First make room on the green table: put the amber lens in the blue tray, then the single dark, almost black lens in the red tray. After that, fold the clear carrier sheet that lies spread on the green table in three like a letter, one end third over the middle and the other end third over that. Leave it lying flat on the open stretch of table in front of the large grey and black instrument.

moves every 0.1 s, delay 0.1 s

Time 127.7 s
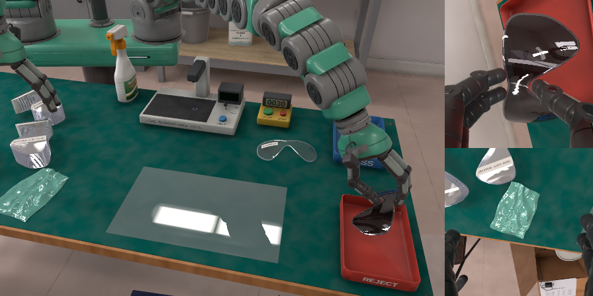C537 R395604421500600500600500502126t500425646i512574647m488574647e375512477 L576631382546581463432559544026t500522646i512479647m488479647e517571466

L498519497
L499519498
L499516499501500499500
L499511500
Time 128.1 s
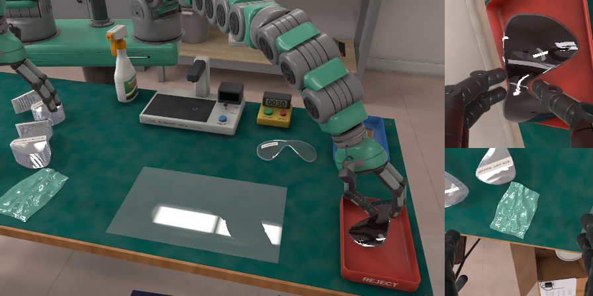C537 R395604421500600500600500502126t500425646i512574647m488574647e376512477 L575638382547582466432558545026t500522646i512479647m488479647e516577463

hold
hold
L500500500
hold
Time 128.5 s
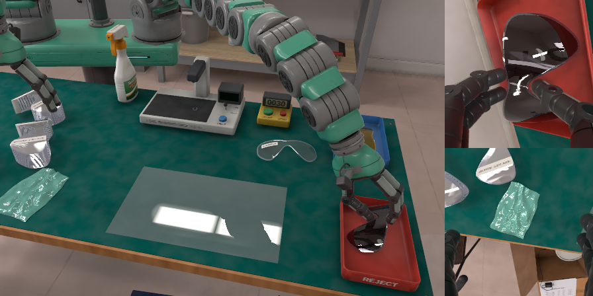C537 R395604421500600500600500502126t500425646i512574647m488574647e375512477 L575641381547581466432558546026t500522646i512479647m488479647e515578462

Lt500497499i500503499m500502499
Lt500499500i500501500m500501500
Lt500501500i500499500m500499500
Lt500501500i500498500
Lt500502500i500498500m500498500
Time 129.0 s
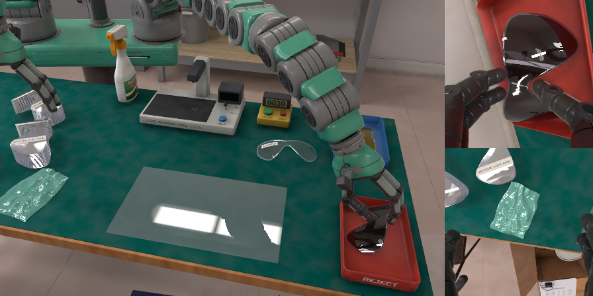C537 R395604421500600500600500502126t500425646i512574647m488574647e375512477 L575641381547581466432558546028t500523646i512478647m488478647e515579462

Lt500502500i500497500m500497500
Lt500506500i500495500m500494500
Li500495500
Lm500496500
